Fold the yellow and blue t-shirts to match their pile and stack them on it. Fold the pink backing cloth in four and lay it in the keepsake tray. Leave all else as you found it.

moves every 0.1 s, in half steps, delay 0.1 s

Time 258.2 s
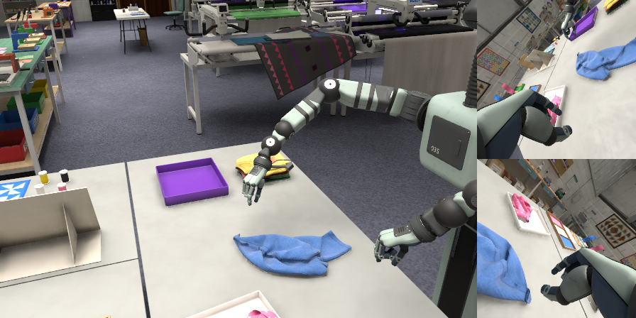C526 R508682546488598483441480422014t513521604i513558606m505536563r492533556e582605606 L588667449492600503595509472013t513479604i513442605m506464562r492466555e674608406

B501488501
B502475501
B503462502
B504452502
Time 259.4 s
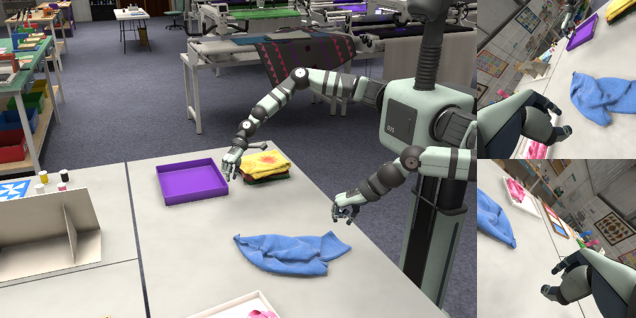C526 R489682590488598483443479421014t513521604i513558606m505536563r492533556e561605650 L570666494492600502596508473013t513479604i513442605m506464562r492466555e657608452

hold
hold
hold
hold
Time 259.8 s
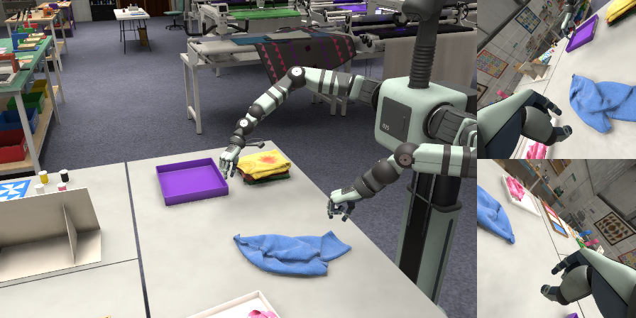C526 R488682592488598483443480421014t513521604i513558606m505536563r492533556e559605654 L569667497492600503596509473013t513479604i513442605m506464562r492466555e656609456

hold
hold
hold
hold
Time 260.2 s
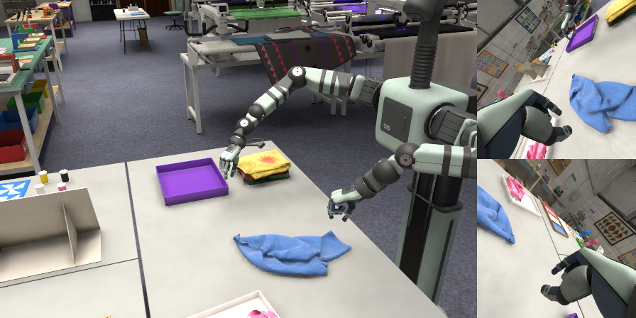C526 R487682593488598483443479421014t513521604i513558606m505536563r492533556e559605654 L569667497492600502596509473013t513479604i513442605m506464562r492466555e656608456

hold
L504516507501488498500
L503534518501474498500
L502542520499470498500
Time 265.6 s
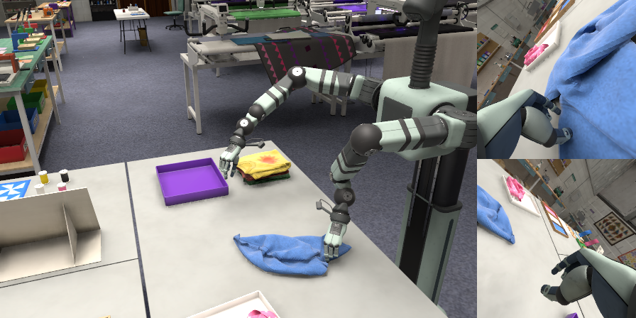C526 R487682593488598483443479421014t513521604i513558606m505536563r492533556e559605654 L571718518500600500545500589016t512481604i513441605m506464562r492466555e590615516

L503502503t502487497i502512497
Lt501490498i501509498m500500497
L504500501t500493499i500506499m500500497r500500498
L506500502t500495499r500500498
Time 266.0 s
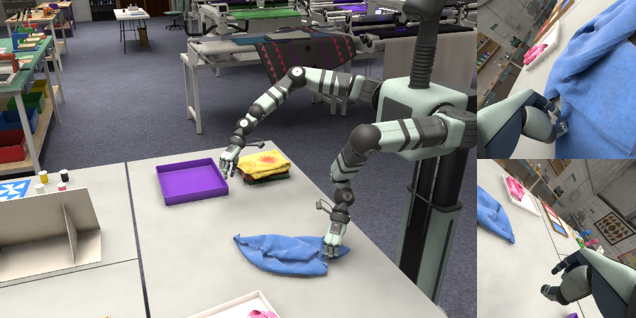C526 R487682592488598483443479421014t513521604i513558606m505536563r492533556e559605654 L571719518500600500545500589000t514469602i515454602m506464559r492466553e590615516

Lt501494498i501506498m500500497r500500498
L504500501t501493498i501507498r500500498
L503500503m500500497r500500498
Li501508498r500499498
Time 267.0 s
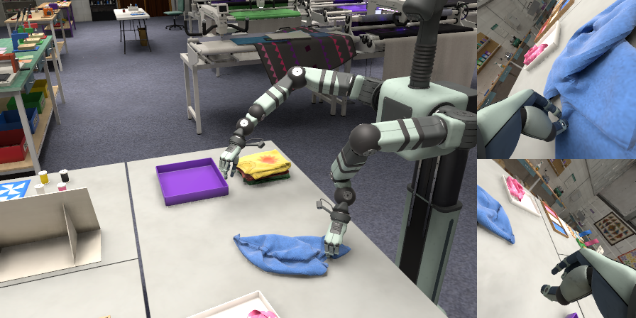C526 R487682592488598483443479421014t513521604i513558606m505536563r492533556e559605654 L571719519500600500545500589000t514468603i515455604m506463553r492465547e590616517

L500482500
L500476500t501490497
L502476501e500474506
L502476499e500474506
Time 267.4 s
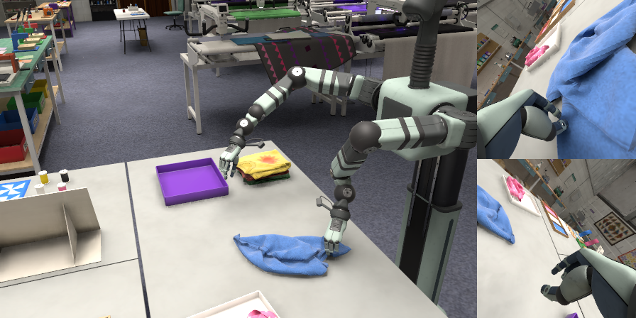C526 R487682592488598483443479421014t513521604i513558606m505536563r492533556e559605654 L571716519500600500545500589000t513468603i514455604m506463553r492464547e590613516

L502476499t501489496e501474504
L501476498e502478501
L501478498e502480499
L500476500e503482497
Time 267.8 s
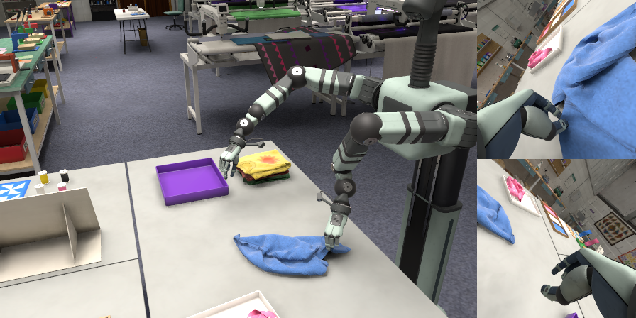C526 R487682593488598483443479421014t513521604i513558606m505536563r492533556e559605654 L571711519500600500545500589000t513468603i514454604m506463553r492464547e590607518

L500478500e503482497
L502486501e502488501
hold
hold
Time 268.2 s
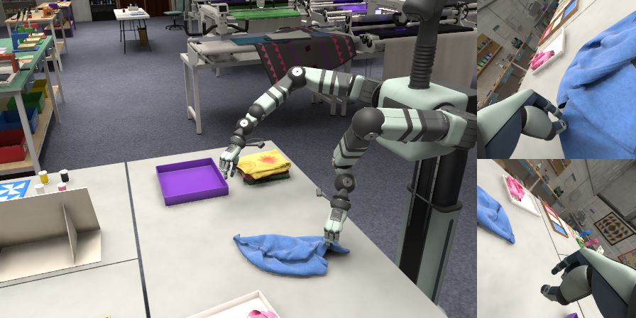C526 R487682592488598483443479421014t513521604i513558606m505536563r492533556e559605654 L571707519500600500545500589000t513468603i514454604m506463553r492464547e591603518

hold
hold
R511494499498498501500 L494478498499510502500
R519490500497494503500 L487456500497520503500
R523486501497492503500 L487446502497522503500
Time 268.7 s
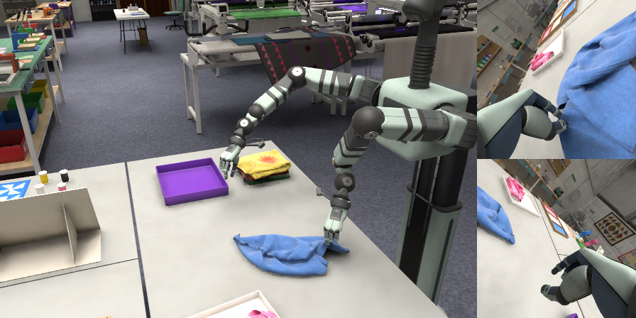C526 R488682592488598482443479420014t513521604i513558606m505536563r492533556e560605655 L570705519500600499547501588000t513468603i514454604m506463553r492464547e591601517

R525486501497492503500 L487448502498522501500
R525488501496494501500 L487448500498522501500
R523488501496494501500 L487448500499524504500
R522488503497494503500 L487448502499524504500
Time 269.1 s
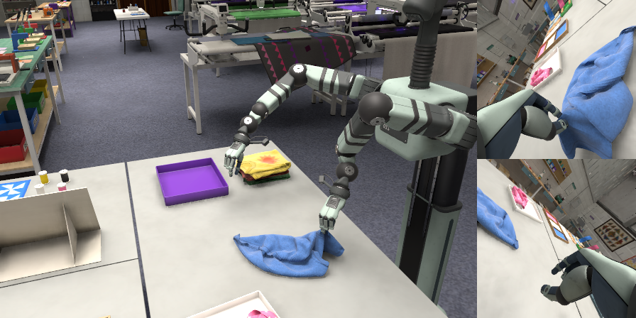C526 R492679593487597479448475418014t513521604i513558606m505536563r492533556e562603659 L566693520498600497562504579000t513468603i514454604m506463553r492464547e594591516

R523488501497492503500 L487446502497522503500
R523488501495492503500 L489444503497522503500
R525488501495494503500 L487444502498522501500
R525490501498494501500 L487446500498522501500i502511495
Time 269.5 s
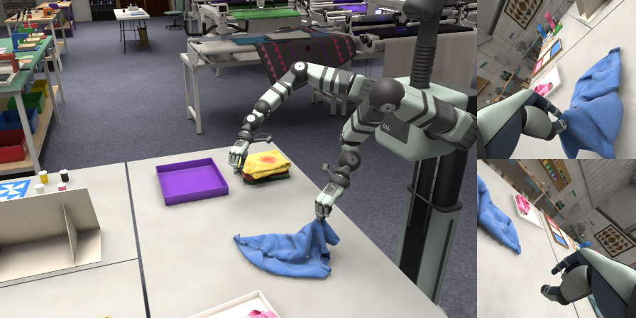C526 R497677593487596475453472416014t513521604i513558606m505536563r492533556e564602663 L563682521495600496575507566000t513468603i514454604m506463553r492464547e600580512

R523492499498492501500 L487444500497522503500e531468466
R524492497495492503500 L487442502498522508500e533470468
R526490497495494503500 L486442504497520510500
R527492500496494501500 L488440505497520510500
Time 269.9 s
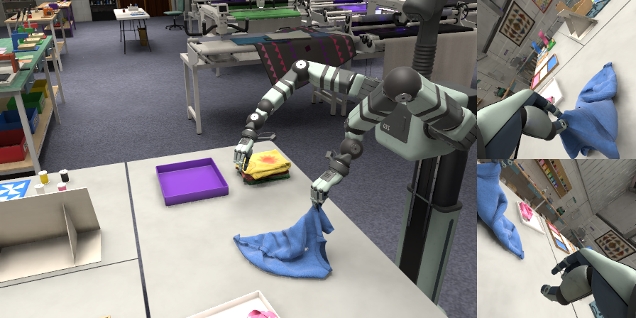C526 R501675593486595472458469415014t513521604i513558606m505536563r492533556e566602666 L559669521491599495584510553000t514468603i514454604m506463553r492464547e607572506

R529492501496494501500 L488438505496520511500
R530492499497494503500 L487438502496520511500
R528492498497494503500 L487440502497518510500
R528494498496492501500 L487440500499518510500
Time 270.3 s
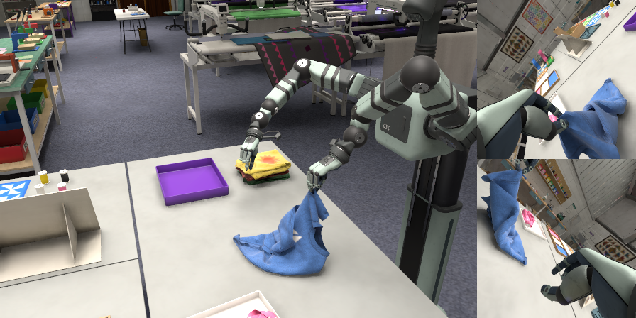C526 R507674593486594468462465414014t513521604i513558606m505536563r492533556e568601670 L555656522482598494590519539000t514468603i514454604m506463553r492464547e616565502

R530492497496492501500 L487440500498520512500
R530490497496494501500 L489440501496520511500
R528490496495494503500 L491442501496520511500
R528494498495494503500 L493442502496520511500e536500463
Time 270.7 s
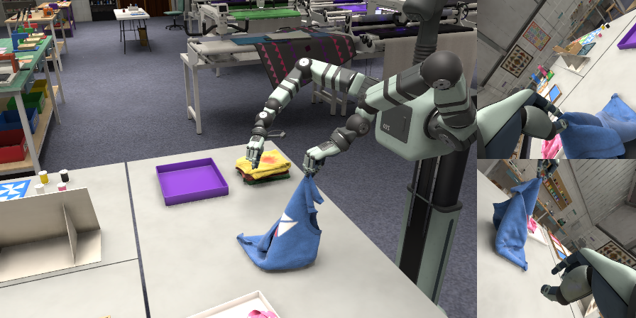C526 R513672593487593464467462413014t513521604i513558606m505536563r492533556e570601673 L552643522474596495593527525000t514467603i514454604m506463553r492464547e625561495

R528494498498494501500 L493442502496518511500e534504464
R526494497498492501500 L493442502496518511500
R524494497496492501500 L493444504496520511500
R520494496496494501500 L494446505499516510500
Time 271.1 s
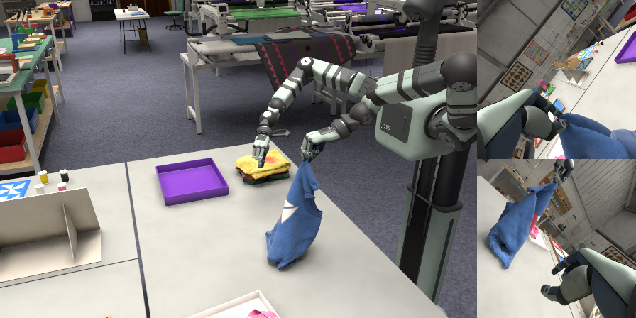C526 R518671592488591461472459413014t513521604i513558606m505536563r492533556e572602676 L549631523465594496593535510000t514467603i514454604m506463553r492464547e634561488

R520494496498496501500 L497446503503512511500
R520494498498496501500 L499448504503512511500
R518492497498496501500 L499448504503512511500
R518492497498496501500 L497450503503512511500
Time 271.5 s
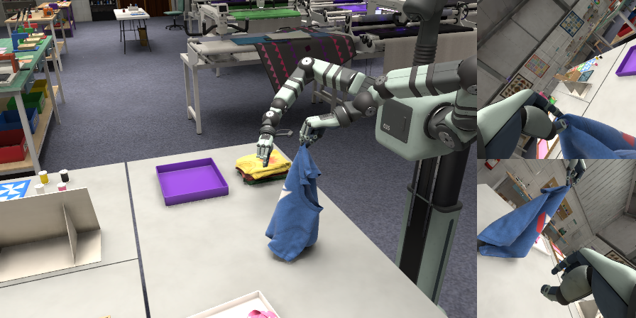C526 R522670591489590458476457413014t513521604i513558606m505536563r492533556e574602678 L547619524457590501590543500000t514467603i514454604m506463553r492464547e641561483

R518494497498496501500 L498450501500510513500
R518494497498496501500 L499450502500510513500
R516494496496496499500 L499450504503512511500
R516494496496496499500 L499450504503512511500
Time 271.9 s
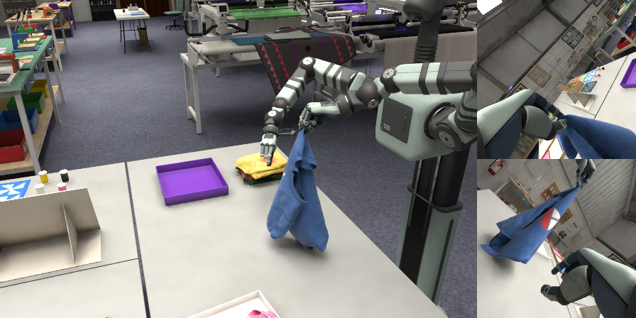C526 R525669591489589456479455413014t513521604i513558606m505536563r492533556e575602679 L546608525450586505586550493000t514467603i514454604m506463553r492464547e646563480

R516494496498496501500e503510505 L499450502501512511500
R514494496498496501500 L499452502501512511500
R513496498498496501500 L499452504502510513500
R513494498498496501500 L501454502502510513500
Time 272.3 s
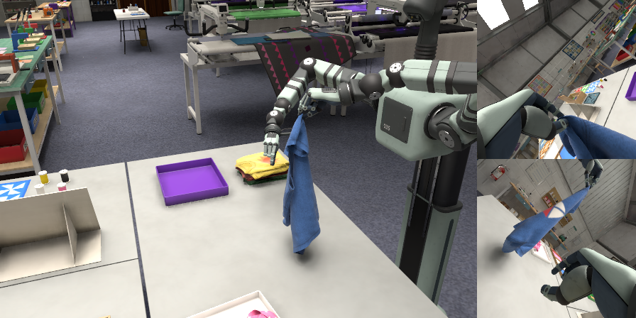C526 R528668590491588454481453414014t513521604i513558606m505536563r492533556e576603681 L545597526444582511581557486000t514467603i514454604m506463553r492464547e649564477

R514494496498496501500 L502454501501512511500
R512494495498496501500 L503454503501512511500
R510496495498496499500 L503458503503510511500
R507498498498498499500 L504474501502506507500
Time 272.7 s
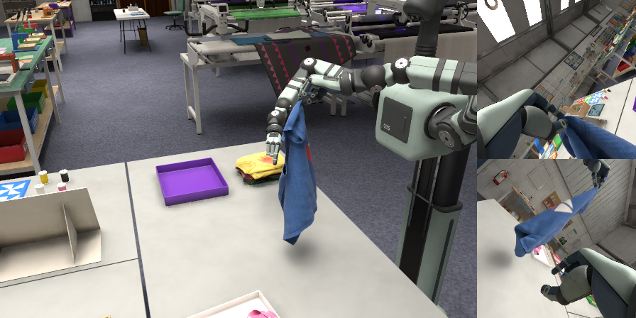C526 R531667589491587452484451414014t513521604i513558606m505536563r492533556e577603681 L544587527438577517574564480000t514467603i514454604m506463553r492464547e651566475

R504498499
L502498501
hold
hold
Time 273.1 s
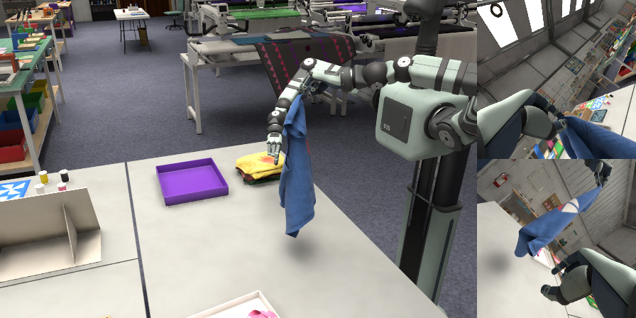C526 R531667589492587451485450414014t513521604i513558606m505536563r492533556e577604681 L544584527436575519572567479000t514467603i514454604m506463553r492464547e652566474

hold
hold
R501498498
hold
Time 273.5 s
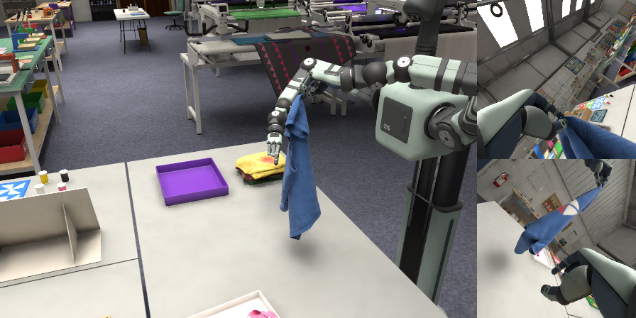C526 R531667589492587451485450414014t513521604i513558606m505536563r492533556e577604681 L544584527436575519572567479000t514467603i514454604m506463553r492464547e652566474

R502500499
hold
hold
hold
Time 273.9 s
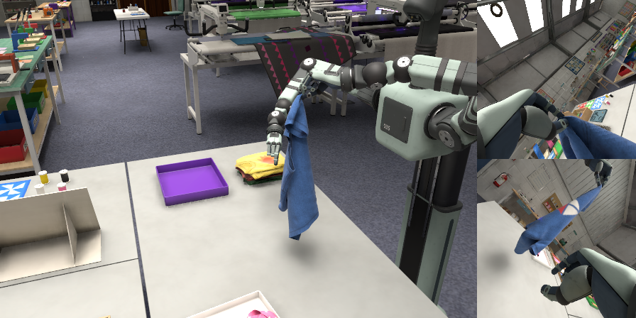C526 R531667589492587451485450415014t513521604i513558606m505536563r492533556e576604681 L544584527436575519572567479000t514467603i514454604m506463553r492464547e652566474

hold
hold
hold
hold
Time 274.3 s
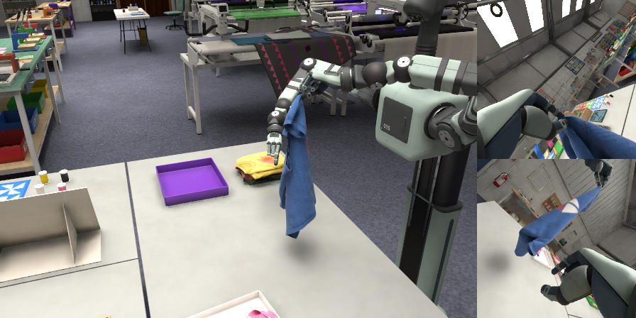C526 R531667589492587451485450414014t513521604i513558606m505536563r492533556e576604681 L544584527436575519572567479000t514467603i514454604m506463553r492464547e652566474

hold
hold
hold
hold
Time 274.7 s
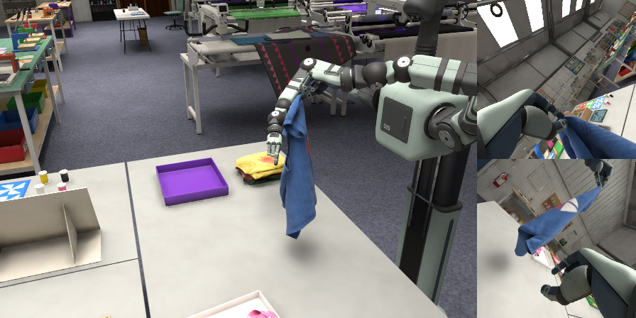C526 R531667589492587451485450414014t513521604i513558606m505536563r492533556e576604681 L544584527436575519572567479000t514467603i514454604m506463553r492464547e652566474

hold
hold
hold
hold
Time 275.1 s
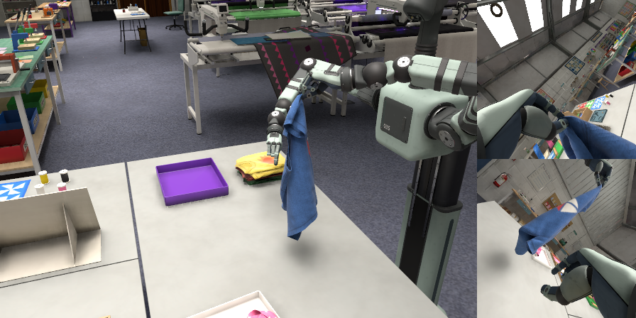C526 R531667589492587451485450414014t513521604i513558606m505536563r492533556e576604681 L544584527436575519572567479000t514467603i514454604m506463553r492464547e652566474

hold
hold
hold
hold
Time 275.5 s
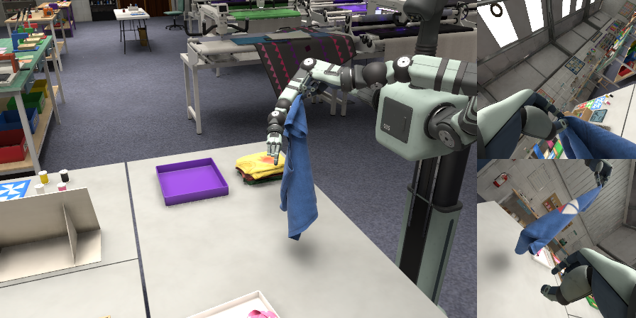C526 R531667589492587451485450414014t513521604i513558606m505536563r492533556e576604681 L544584527436575519572567479000t514467603i514454604m506463553r492464547e652566474

hold
hold
hold
hold
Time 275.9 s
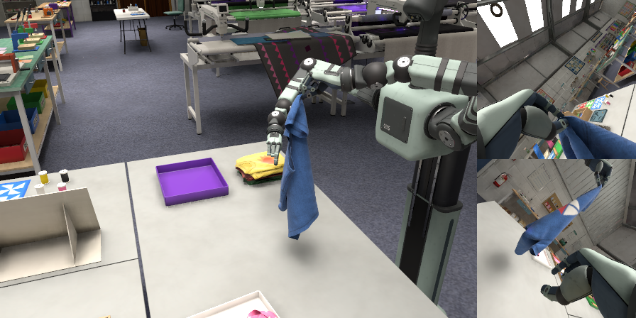C526 R531667589492587451485450414014t513521604i513558606m505536563r492533556e576604681 L544584527436575519572567479000t514467603i514454604m506463553r492464547e652566474

hold
hold
hold
hold
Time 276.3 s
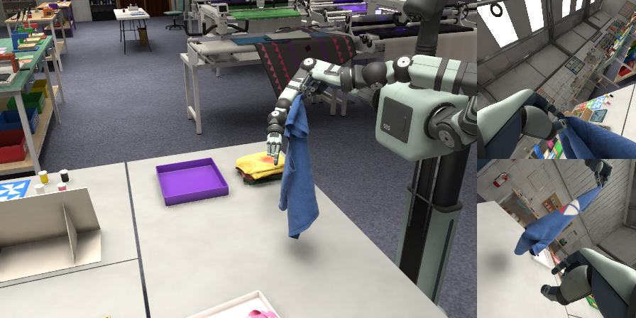C526 R531667589492587451485450414014t513521604i513558606m505536563r492533556e576604681 L544584527436575519572567479000t514467603i514454604m506463553r492464547e652566474

hold
hold
hold
hold
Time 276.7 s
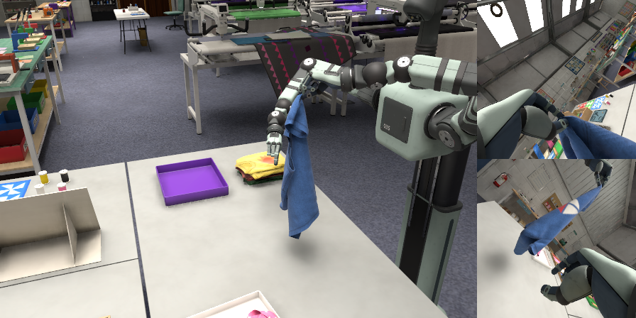C526 R531667589492587451485450414014t513521604i513558606m505536563r492533556e576604681 L544584527436575519572567479000t514467603i514454604m506463553r492464547e652566474

hold
hold
hold
hold
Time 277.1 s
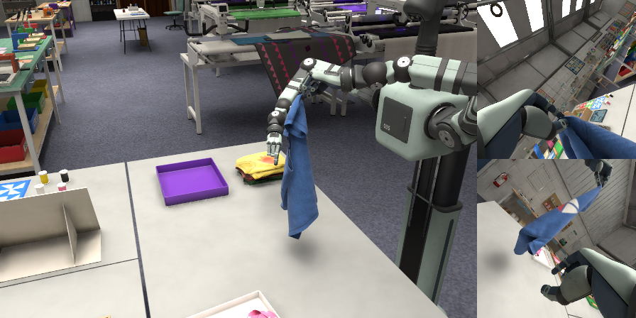C526 R531667589492587451485450414014t513521604i513558606m505536563r492533556e576604681 L544584527436575519572567479000t514467603i514454604m506463553r492464547e652566474

hold
hold
hold
hold
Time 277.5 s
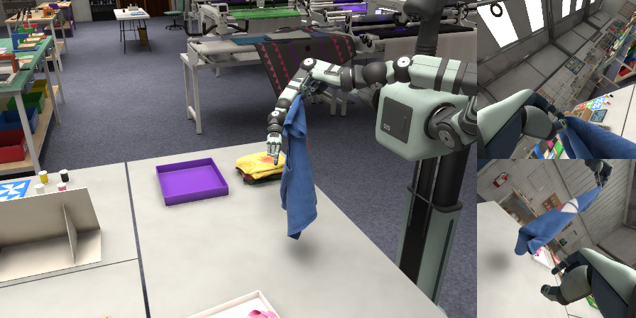C526 R531667589492587451485450414014t513521604i513558606m505536563r492533556e576604681 L544584527436575519572567479000t514467603i514454604m506463553r492464547e652566474

hold
hold
hold
hold
hold
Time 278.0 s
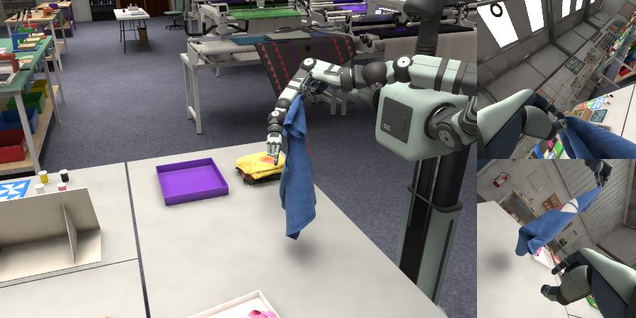C526 R531667589492587451485450414014t513521604i513558606m505536563r492533556e576604681 L544584527436575519572567479000t514467603i514454604m506463553r492464547e652566474

hold
hold
hold
hold
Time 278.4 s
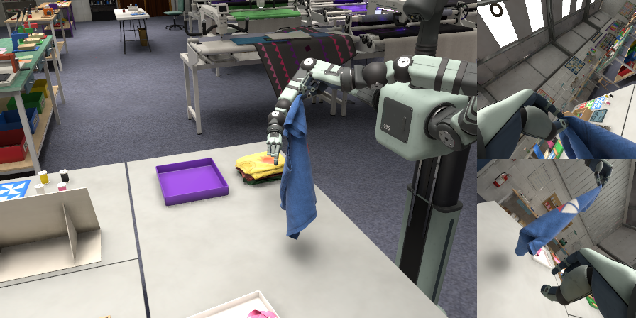C526 R531667589492587451485450414014t513521604i513558606m505536563r492533556e576604681 L544584527436575519572567479000t514467603i514454604m506463553r492464547e652566474

hold
hold
hold
hold
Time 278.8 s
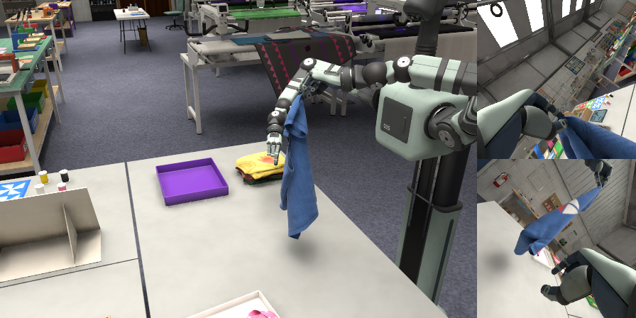C526 R531667589492587451485450414014t513521604i513558606m505536563r492533556e576604681 L544584527436575519572567479000t514467603i514454604m506463553r492464547e652566474

hold
hold
hold
hold
Le492510493
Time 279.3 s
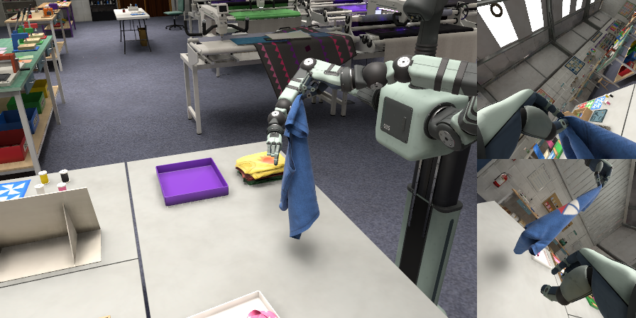C526 R531667589492587451485450414014t513521604i513558606m505536563r492533556e576604681 L544584527436575519572567479000t514467603i514454604m506463553r492464547e652566474

Le486520485
Le481528482
Le477532480
Le476532482
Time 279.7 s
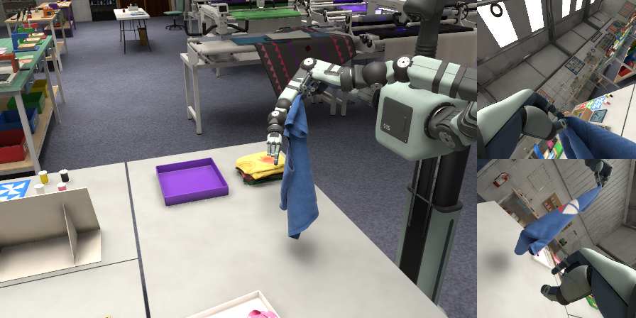C526 R531667589492587451485450415014t513521604i513558606m505536563r492533556e576604681 L544584527436575519572567479000t514467603i514454604m506463553r492464547e650570472

Le477532485
Le477532487
Le474532488
R501496498 L504498499498504499500
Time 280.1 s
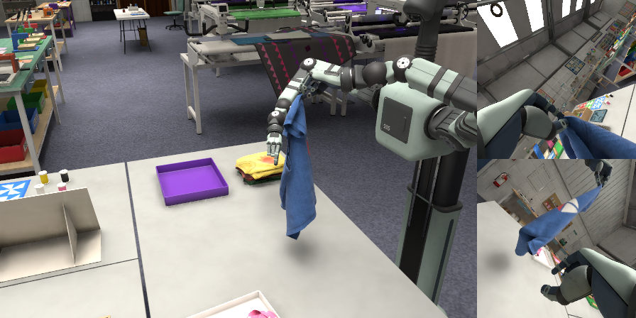C526 R531667589492587451485450414014t513521604i513558606m505536563r492533556e576604681 L544584527436575519572567479000t514467603i514454604m506463553r492464547e645577468

R497496495499500496500 L507498498498510499500
R497496491500500492500 L509496497496516499500
R499496491500502492500 L510496495497518497500
R499498491499502491500 L510496495497518497500
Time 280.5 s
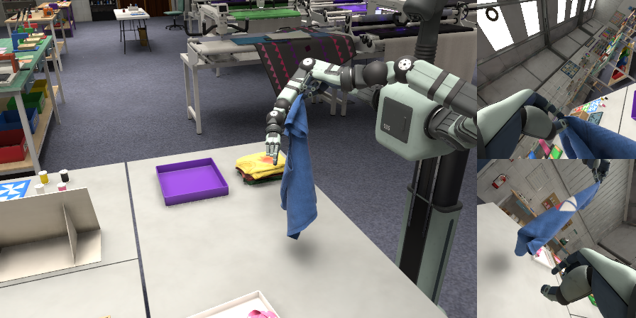C526 R530667587495587451483451414014t513521604i513558606m505536563r492533556e575603680 L545584527439576523570565471000t514467603i514454604m506463553r492464547e644581466

R497498491499502491500 L511496497497518497500
R497496491500502492500 L511496497497518497500
R495496490500502492500 L509496497497518497500
R495496490499500491500 L510496495497518497500
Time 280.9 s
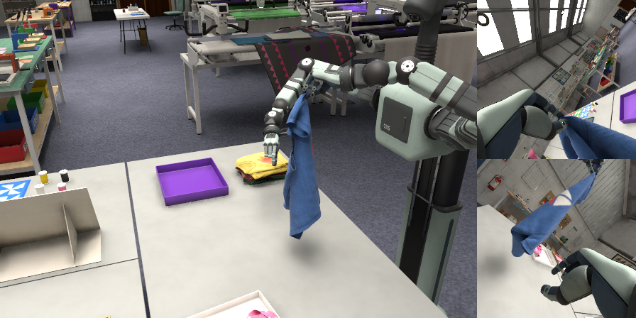C526 R529667585500587451478452415014t513521604i513558606m505536563r492533556e573603678 L547583526444578529567563460000t514467603i514454604m506463553r492464547e645582465

R496496493499500491500 L509496497497518497500
R496496493500502492500 L509496497497518497500
R499496491500502492500 L509496497497518497500
R498496493500502492500 L509496497496518499500
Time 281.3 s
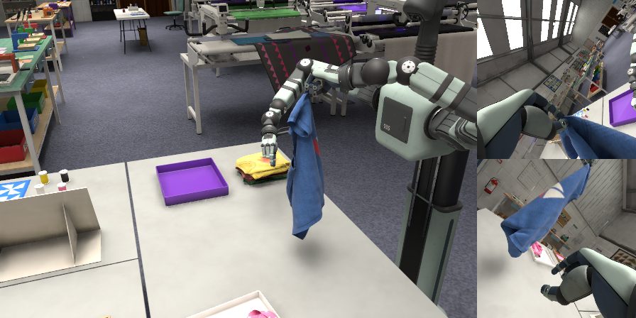C526 R528666583506587451474454415014t513521604i513558606m505536563r492533556e571603675 L549583525451580534562560450000t514467603i514454604m506463553r492464547e645583465

R496496493499502491500 L509496499496518499500
R497496491499502491500 L509494499497516497500
R497496491500500492500 L509494499497516497500
R496496493500500492500 L509494497497518497500
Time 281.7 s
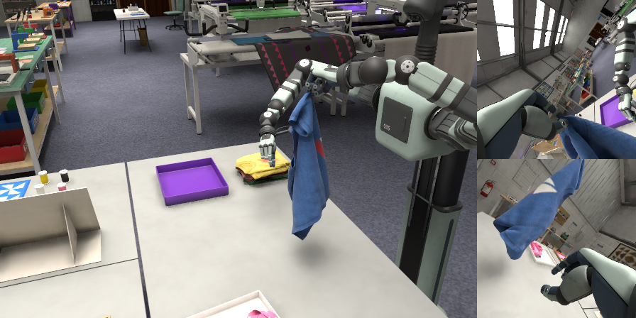C526 R527666581511586450470455416014t513521604i513558606m505536563r492533556e570603673 L550582525457582538556557440000t514467603i514454604m506463553r492464547e644583465

R496496493498502493500 L509496497497518497500
R496496493498502493500 L509496497497518497500
R496496493500502492500 L509496497497518497500
R498496493500502492500 L507496496497516497500
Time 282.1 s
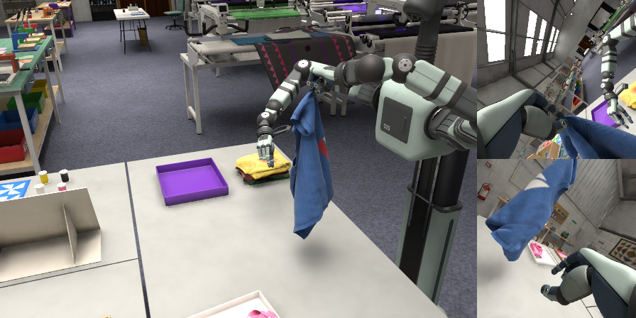C526 R526665579516585449467457416014t513521604i513558606m505536563r492533556e568603671 L552582524464584541549554432000t514467603i514454604m506463553r492464547e642582466

R498496493499502491500 L509496497497516497500
R496496493499502491500 L511496499496518499500
R496496493500500492500 L511496499496518499500
R497496491500500492500 L509496499497518497500
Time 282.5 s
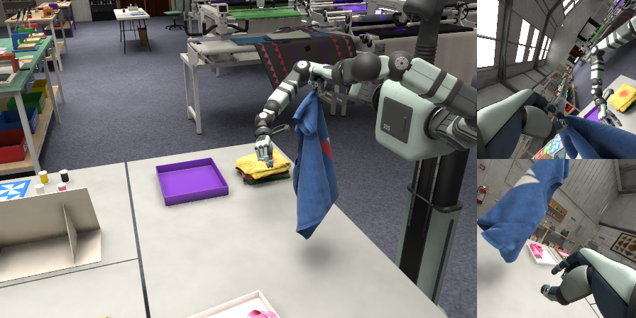C526 R525664578521583449463459417014t513521604i513558606m505536563r492533556e567603669 L553581523471585543540552424000t514467603i514454604m506463553r492464547e640580468

R497496491499502491500 L509494499497518497500
R496496493499502491500 L509494499497518497500
R498494493500502492500 L511496499495518496500
R499494491500502492500 L509498499495516496500
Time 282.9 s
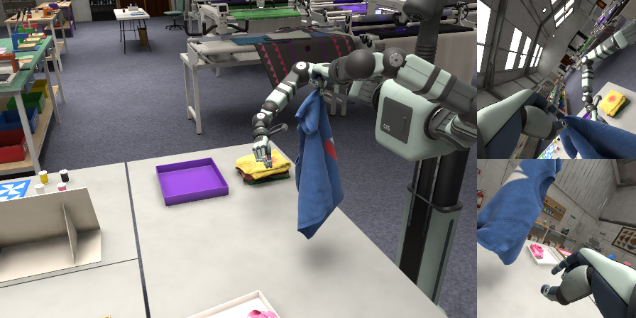C526 R523664576526582449459461417014t513521604i513558606m505536563r492533556e565604667 L555580523479587544531549418000t515467603i514454604m506463553r492464547e637578471

R497496491499502491500 L509496499497516497500
R497498491499502491500 L511496497497518497500
R497498491500500492500 L511496497496518499500
R496496493500500494500 L509496499496518499500
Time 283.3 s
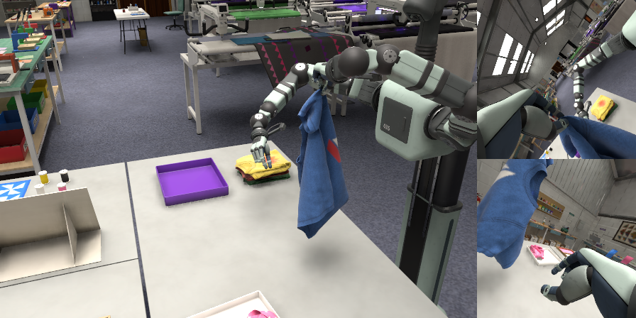C526 R523663573531579448456464418014t513521604i513558606m505536563r492533556e564604665 L556580522487589544521546413000t515467603i514454604m506463553r492464547e634575474

R498496493498502493500 L509496499497518497500
R499496491499502491500 L511496499497518497500e472486529
R497496491500502492500 L509496499497518497500
R498496493500502494500 L508496500497514497500
